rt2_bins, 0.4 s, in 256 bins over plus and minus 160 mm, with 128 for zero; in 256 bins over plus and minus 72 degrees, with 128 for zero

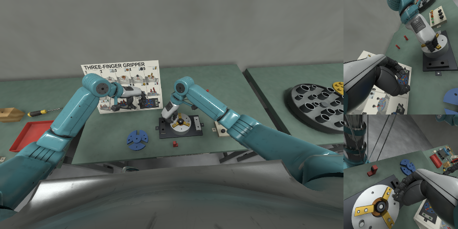R 405 -32 99, 7 -20 -98, -33 92 -21, 2, tips 15 38 124, 24 54 125, 7 55 126. L 466 139 174, 0 0 -100, -65 76 0, 30, tips 15 -24 124, 24 -69 126, 6 -69 126. Base. Camera 96 -5 650, 53 -4 -85, -8 -100 0

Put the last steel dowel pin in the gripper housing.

0 128 127 121 129 128 129 255 128 128 128 128 128 128 128 128 128 128 128 128 128 128 128 176 128 128 128 128 128 128 128 128 128 128 128 128
